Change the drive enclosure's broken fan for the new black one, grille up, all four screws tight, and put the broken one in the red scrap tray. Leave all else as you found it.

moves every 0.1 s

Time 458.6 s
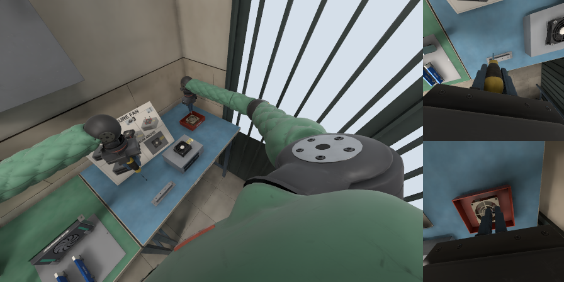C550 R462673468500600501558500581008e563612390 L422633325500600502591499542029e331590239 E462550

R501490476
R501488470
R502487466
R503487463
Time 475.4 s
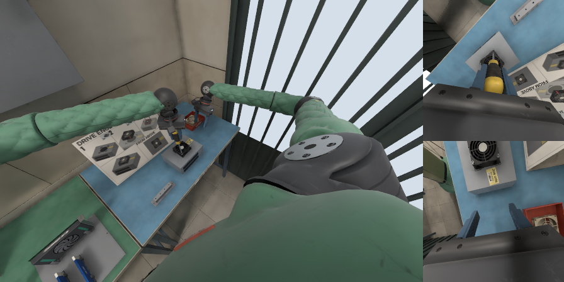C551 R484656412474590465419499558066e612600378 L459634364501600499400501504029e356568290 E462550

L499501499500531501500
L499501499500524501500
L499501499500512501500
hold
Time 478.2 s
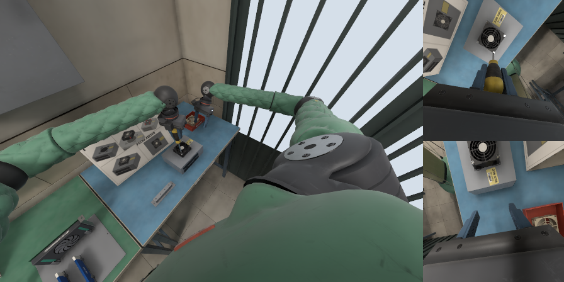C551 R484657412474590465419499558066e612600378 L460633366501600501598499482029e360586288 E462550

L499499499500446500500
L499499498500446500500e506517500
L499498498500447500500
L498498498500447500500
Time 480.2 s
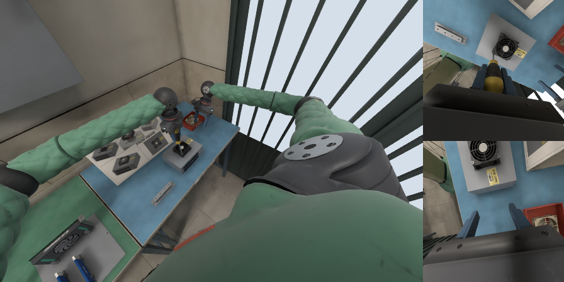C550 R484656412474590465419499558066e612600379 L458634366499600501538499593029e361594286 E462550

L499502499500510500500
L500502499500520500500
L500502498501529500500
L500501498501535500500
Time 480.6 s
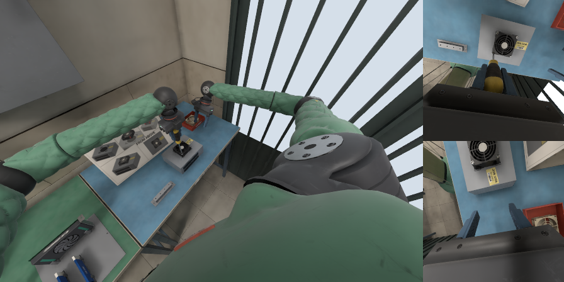C550 R484656412474590465419499558066e612600378 L458634366500600501565499576029e361592287 E462550

L502501498501537501500
L502501499500538501500
L500502499500538500500
L501502498500539500500
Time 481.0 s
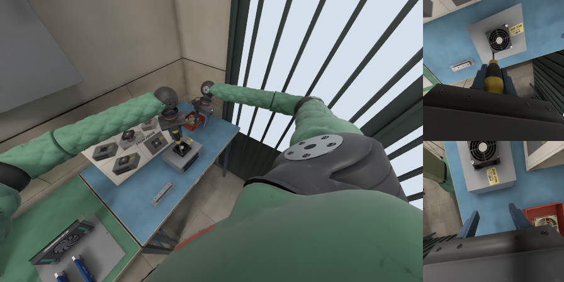C551 R484656412474590465419499558066e612600378 L459634366501600501595499530029e360588288 E462550

L500501497501539500500
L500501497501538500500
L500501498500537500500
L501502497500539501500
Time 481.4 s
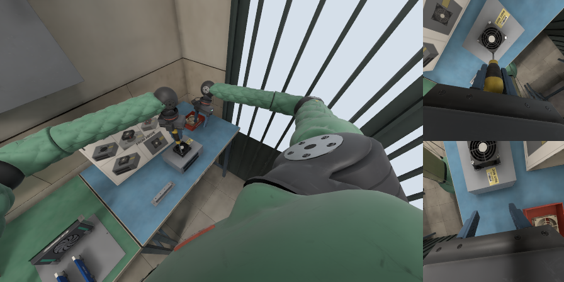C550 R484656412474590465419499558066e612600378 L460634366502600501597499475029e359584288 E462550

L501502497500538501500
L501502497500538501500
L501501497500538501500
L501501497500537501500
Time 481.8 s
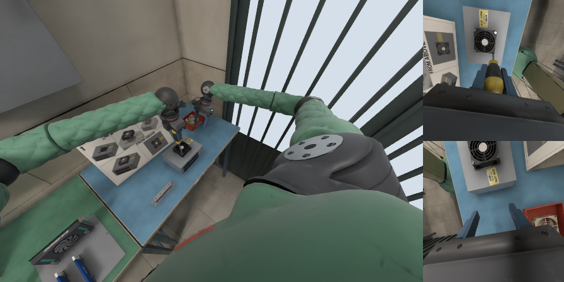C551 R484656412474590465419499558066e612600378 L460634365502600501569500427029e359580289 E462550

L501502496500538501500
L499502496500538500500
L499502496500538500500
L500501497499538501500
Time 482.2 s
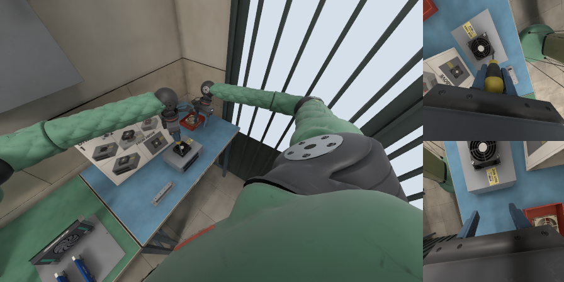C550 R484656412474590465419499558066e612600378 L460634365502600501520500402029e358577289 E462550

L500502498499538501500
L499502496500538501500
L499502496500537501500
L499502497500538501500
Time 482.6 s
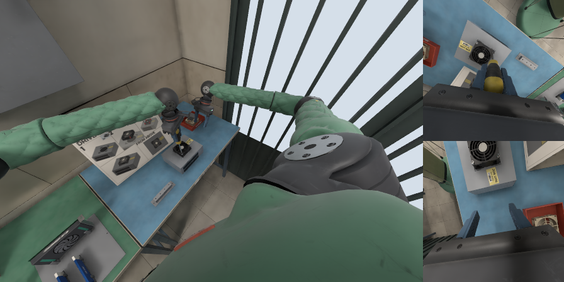C550 R484656412474590465419499558066e612600378 L460634364502600500465500406029e358574289 E462550

L499501497500538501500
L499502497500539501500
L498502497500538501500
L498502497500538501500
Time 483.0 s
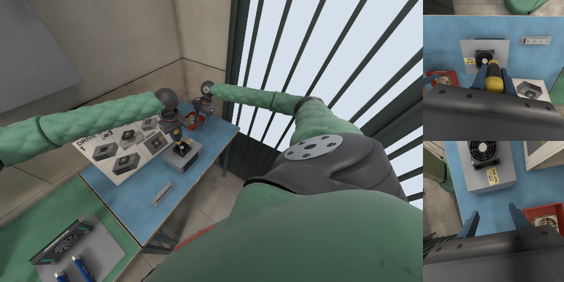C550 R484656412474590465419499558066e612600378 L460634364501600499420501439029e357571290 E462550

L498502497500538501500
L498502498500537501500
L498501498500537501500
L498502498500539501500
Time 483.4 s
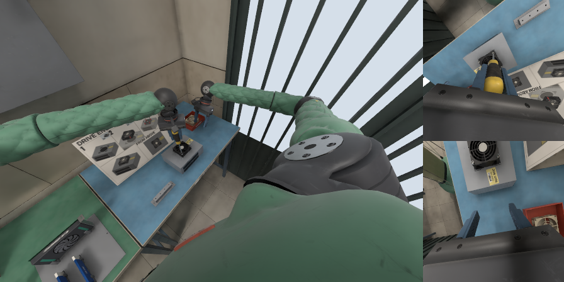C551 R484656412474590465419499558066e612600378 L459634364501600499400501490029e357569289 E462550

L498502499500538501500
L498502499500533501500
L499502499500528501500
L499502498501518501500
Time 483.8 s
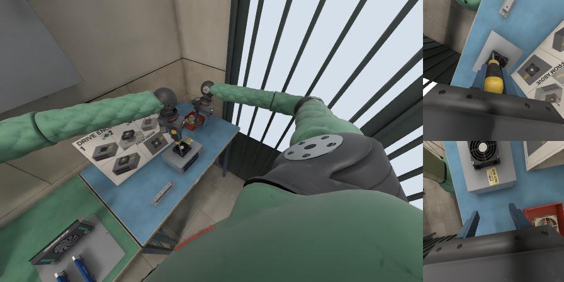C550 R484656412474590465419499558066e612600378 L458634364500600498406501534029e357567290 E462550

hold
hold
L499501498
L500498499500500500500
L499497499
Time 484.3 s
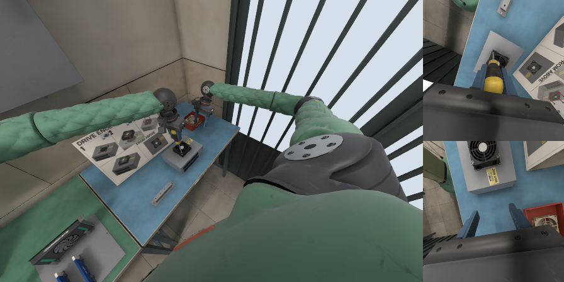C551 R484656412474590465419499558066e612600378 L458634364501600499407501537029e356567289 E462550

L499496498500500501500
L500495497501500502500
L501494497
L502495498500492501500
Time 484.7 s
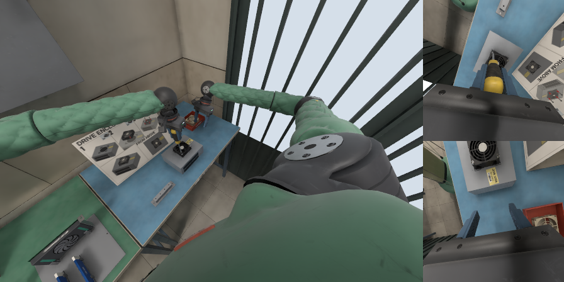C551 R484656412474590465419499558066e613600378 L458633364499600499407499537029e357566290 E462550

L501497498500480500500
L499498498500466499500
L499498498500454499500
L501499498500450500500e505510503
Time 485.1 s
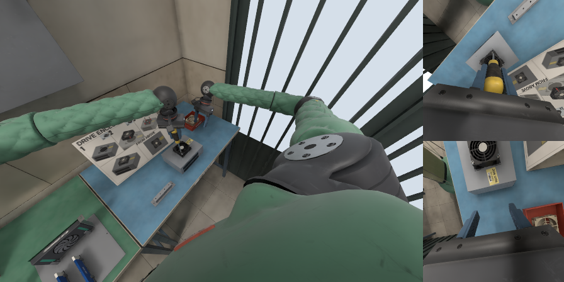C551 R484656412474590465419499558066e612600378 L458632364500600499400500491029e356569289 E462550

L503499498500448501500
L502498499500448500500
L502498499500447500500
L500499499500448500500e504511502
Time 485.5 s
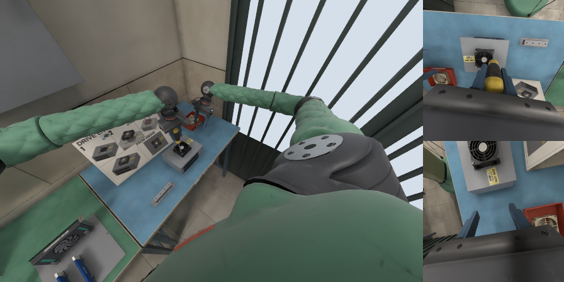C551 R484656412474590465419499558066e612600378 L460632364501600499436500423029e358573289 E462550

L500499499500448500500
L500498500500447500500
L501498500500447500500
L500499500500448500500
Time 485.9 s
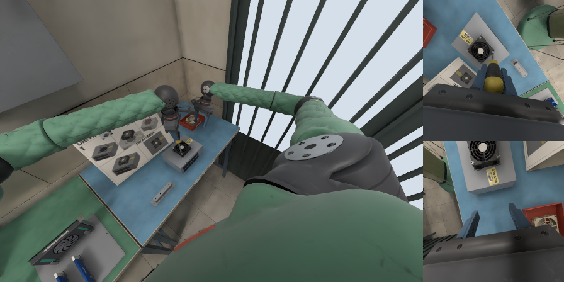C551 R484656412474590465419499558066e612600378 L460632364501600500508499400029e358577289 E462550

L500499500500447500500e505514501
L499498500500447500500
L499499499500447500500
L499499499500448500500
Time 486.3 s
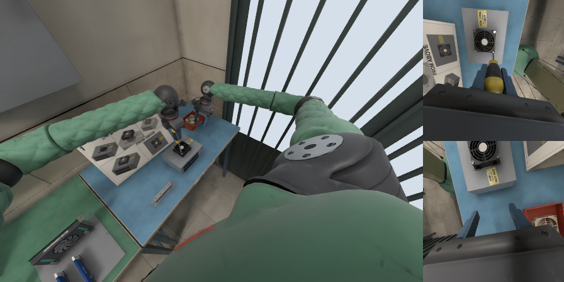C551 R484656412474590465419499558066e612600378 L460632365501600501577499436029e359583288 E462550

L499498499500448500500e506514500
L499498499500447500500
L499498499500448500500
L499500498500446500500
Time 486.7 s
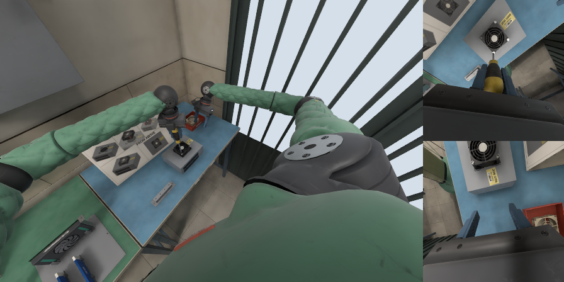C551 R484657412474590465419499558066e612600378 L459633366501600501600499508029e361590287 E462550

L499498498501447500500e507516500
L499499498500448500500
L498498498500448500500
L499499497500456500500e503502502
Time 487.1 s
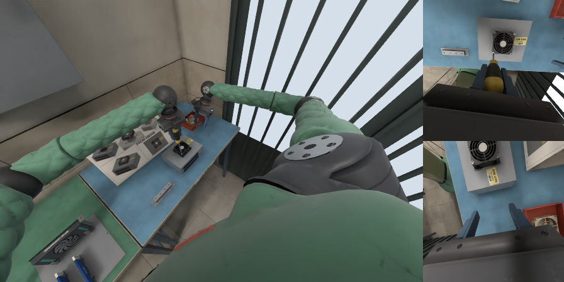C551 R484656412474590465419499558066e612600378 L458633366500600501565500576029e363598285 E462550

L499498498500467500500e498488505
L499497499500482500500
L500499498500493500500
hold
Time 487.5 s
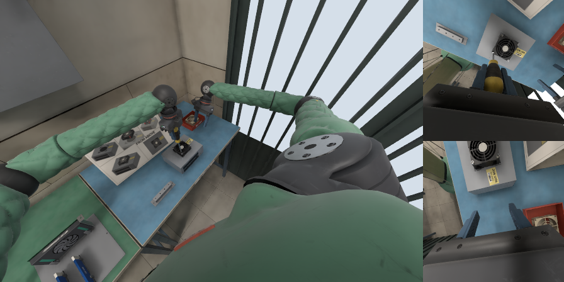C551 R484656412474590465419499558066e612600378 L458632366499600501538500593029e362594286 E462550

hold
L500498498
L500499498
L500501498
L500503498
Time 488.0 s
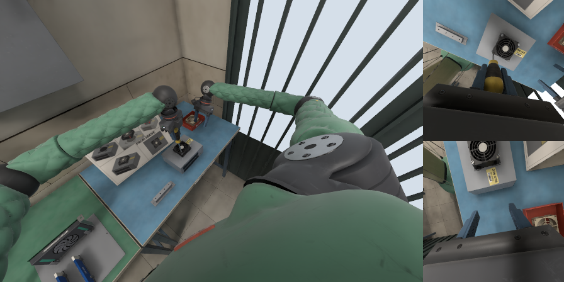C551 R484656412474590465419499558066e612600378 L458633366499600501538500593029e362594286 E462550

L500504499
L500504499
L500503498
hold
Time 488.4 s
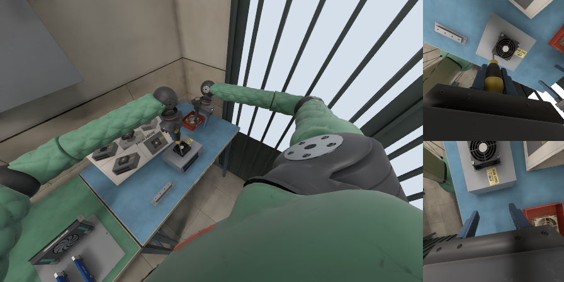C550 R484656412474590465419499558066e612600378 L458634366499600501538499593029e362595286 E462550

hold
L500502499500508500500
L500502499500518500500
L500502499500527500500
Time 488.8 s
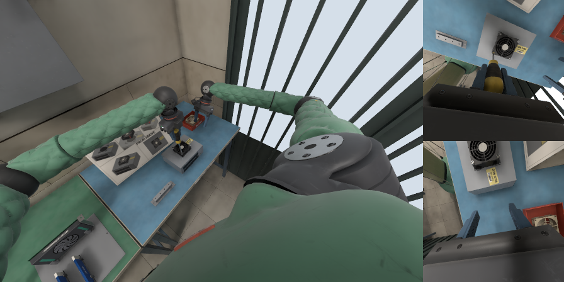C550 R484656412474590465419499558066e612600378 L458634366499600501553500585029e362594286 E462550

L500501498501534500500
L501501498501537500500
L502501499500538501500
L502501498500538501500
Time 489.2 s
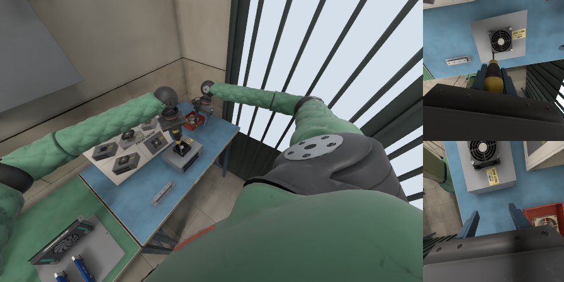C550 R484656412474590465419499558066e612600378 L459634366500600501589500545029e361590287 E462550

L501501498500538500500
L501501498500538500500
L501502498500538500500
L501501497500538500500
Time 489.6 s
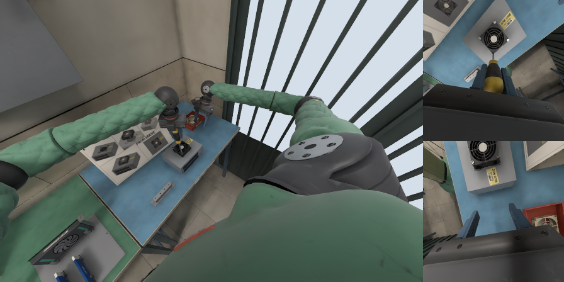C550 R484656412474590465419499558066e612600378 L460634366501600501600499492029e360586288 E462550

L501501497500538500500
L500501497500539500500
L500502497500538500500
L501502497500538501500
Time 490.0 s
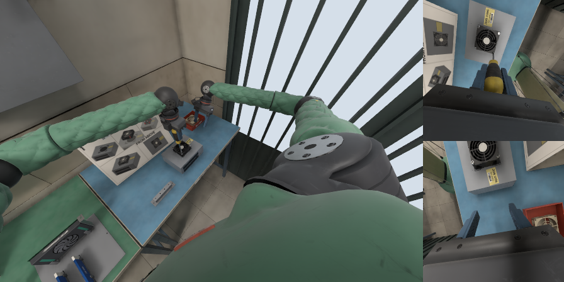C550 R484656412474590465419499558066e612600378 L460634366502600501580499440029e359582288 E462550

L501501497500538501500
L501501496500538501500
L499501496500538500500
L499502498499538500500
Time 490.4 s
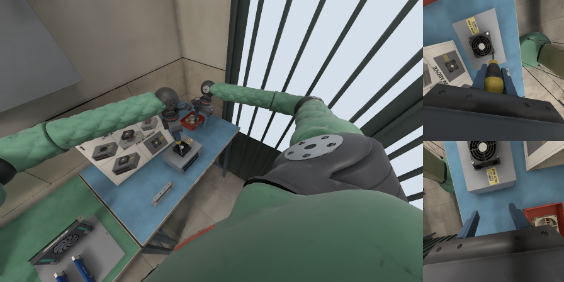C551 R484656412474590465419499558066e612600378 L460634365502600501536500407029e358579289 E462550

L500502498499538501500
L500501497500538501500
L500501497500538501500
L498501497500538500500
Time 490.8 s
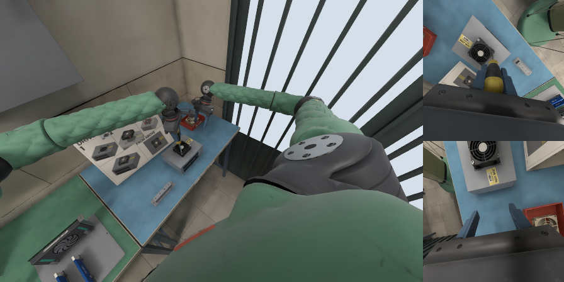C551 R484656412474590465419499558066e612600378 L460634364502600499481500402029e358576290 E462550

L499502497500539501500
L499502497500538501500
L499501497500538501500
L498501497500538500500
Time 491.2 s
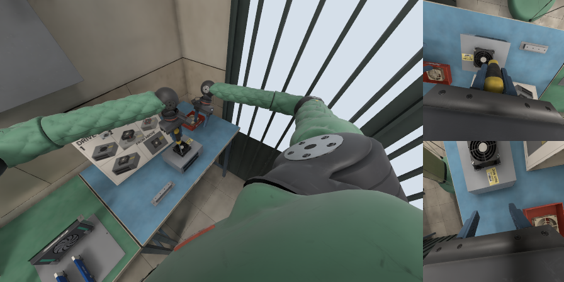C551 R484656412474590465419499558066e612600378 L460634364501600499432500427029e358573290 E462550

L499502498500537501500
L499502498500538501500
L499502498500538501500
L497501498500538500500
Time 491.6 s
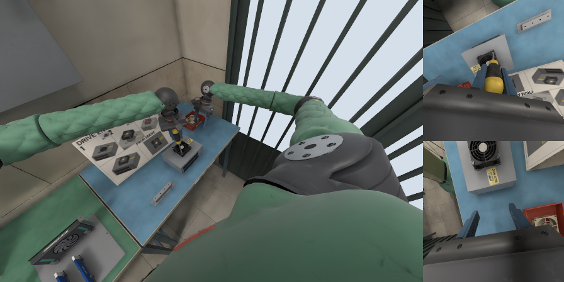C550 R484656412474590465419499558066e612600378 L459634364500600498403500474029e357570290 E462550

L497501499500537500500
L499501497501538501500
L499502498501536501500
L499501499500529501500
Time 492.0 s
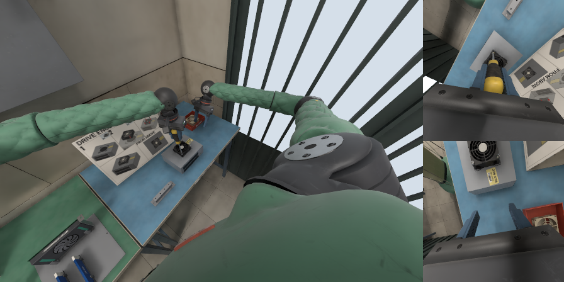C550 R484656412474590465419499558066e612600378 L459634364500600499403500526029e357568290 E462550

L500501499500519501500
hold
hold
L500498498
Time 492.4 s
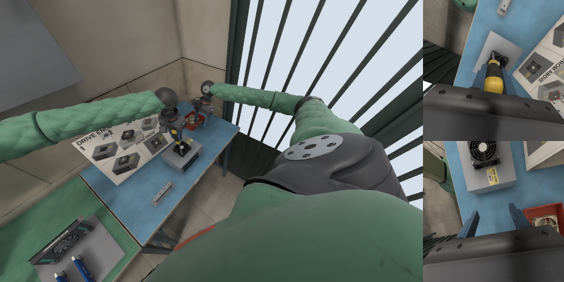C551 R484656412474590465419499558066e612600378 L459634364499600499407500537029e357567290 E462550

L500497498
L499495498
L499494498
L499494499500499500500
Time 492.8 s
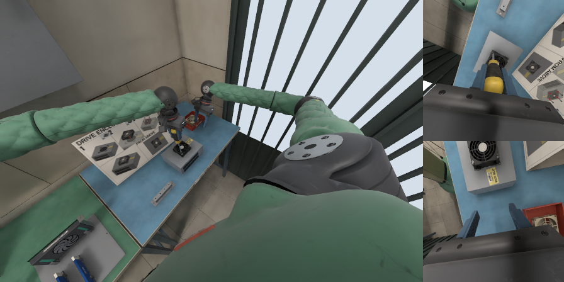C551 R484656412474590465419499558066e613600378 L459633364499600499407499537029e357566290 E462550

L500495499500490500500
L500497498500478500500
L501499498500463500500
L501499498500452500500
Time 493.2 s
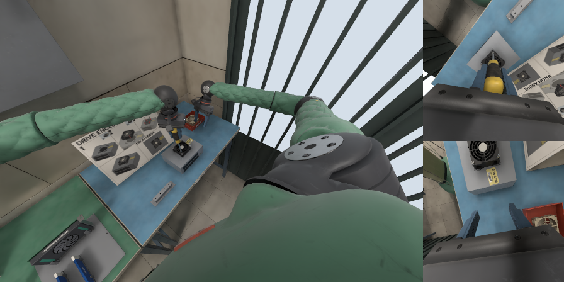C551 R484656412474590465419499558066e612600378 L459632364500600498400500497029e357568290 E462550

L501499498500448500500e504511502
L501498497501448500500
L502498497501447500500
L502499499500447500500
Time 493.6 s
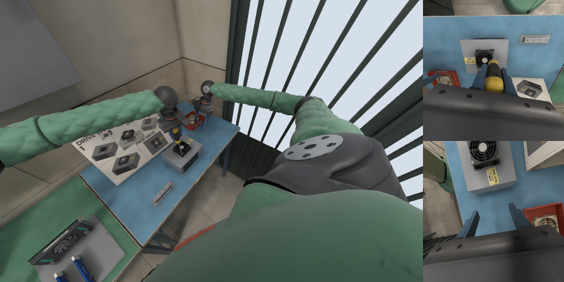C551 R484656412474590465419499558066e613600378 L460632363501600499431500428029e357572289 E462550

L501499500499447500500e506513503
L501498500500446500500
L500498500500446500500
L500499499500447500500
